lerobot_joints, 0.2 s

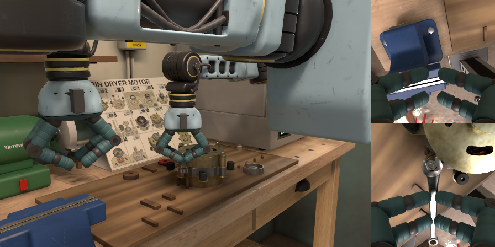R joints 76 12 -88 103 -103 92 45, 365 39 91, 0 0 -100, -71 -71 0, 3, tips 19 -9 109, 19 10 109, -19 9 109, -19 -9 109. L joints 94 100 -91 140 -88 92 -65, 304 339 163, 0 0 -100, -25 -97 0, 10, tips 19 13 109, 19 -13 109, -19 -13 109, -19 13 109. Torso joints 764. Base. Camera -135 573 318, 67 -72 -18, -74 -68 0
{"right_j1.pos": 76.3, "right_j2.pos": 12.0, "right_j3.pos": -88.1, "right_j4.pos": 102.6, "right_j5.pos": -103.2, "right_j6.pos": 92.0, "right_j7.pos": 45.0, "right_grip.pos": 3, "right_thumb_x.pos": 18.6, "right_thumb_y.pos": -9.3, "right_thumb_z.pos": 109.0, "right_index_x.pos": 18.6, "right_index_y.pos": 9.9, "right_index_z.pos": 109.2, "right_middle_x.pos": -18.6, "right_middle_y.pos": 8.6, "right_middle_z.pos": 108.8, "right_ring_x.pos": -18.6, "right_ring_y.pos": -8.8, "right_ring_z.pos": 109.0, "left_j1.pos": 94.3, "left_j2.pos": 100.0, "left_j3.pos": -91.1, "left_j4.pos": 139.9, "left_j5.pos": -88.1, "left_j6.pos": 92.3, "left_j7.pos": -64.9, "left_grip.pos": 9, "left_thumb_x.pos": 18.5, "left_thumb_y.pos": 13.0, "left_thumb_z.pos": 108.8, "left_index_x.pos": 18.6, "left_index_y.pos": -12.9, "left_index_z.pos": 109.4, "left_middle_x.pos": -18.6, "left_middle_y.pos": -12.6, "left_middle_z.pos": 109.0, "left_ring_x.pos": -18.6, "left_ring_y.pos": 13.1, "left_ring_z.pos": 109.2, "t1.pos": 763.7, "forward.pos": 0.0, "left.pos": 0.0, "turn_left.pos": 0.0}

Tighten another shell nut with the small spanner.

{"right_j1.pos": 76.2, "right_j2.pos": 11.6, "right_j3.pos": -87.9, "right_j4.pos": 101.8, "right_j5.pos": -103.5, "right_j6.pos": 92.0, "right_j7.pos": 47.7, "right_grip.pos": 0, "right_thumb_x.pos": 18.6, "right_thumb_y.pos": -3.3, "right_thumb_z.pos": 104.2, "right_index_x.pos": 18.6, "right_index_y.pos": 0.9, "right_index_z.pos": 102.9, "right_middle_x.pos": -18.6, "right_middle_y.pos": 0.5, "right_middle_z.pos": 102.6, "right_ring_x.pos": -18.6, "right_ring_y.pos": 0.5, "right_ring_z.pos": 100.2, "left_j1.pos": 94.3, "left_j2.pos": 100.0, "left_j3.pos": -91.2, "left_j4.pos": 139.8, "left_j5.pos": -88.2, "left_j6.pos": 92.3, "left_j7.pos": -64.9, "left_grip.pos": 8, "left_thumb_x.pos": 18.5, "left_thumb_y.pos": 13.0, "left_thumb_z.pos": 108.9, "left_index_x.pos": 18.6, "left_index_y.pos": -13.2, "left_index_z.pos": 109.8, "left_middle_x.pos": -18.6, "left_middle_y.pos": -12.0, "left_middle_z.pos": 108.4, "left_ring_x.pos": -18.6, "left_ring_y.pos": 12.6, "left_ring_z.pos": 108.9, "t1.pos": 763.8, "forward.pos": 0.0, "left.pos": 0.1, "turn_left.pos": 0.0}
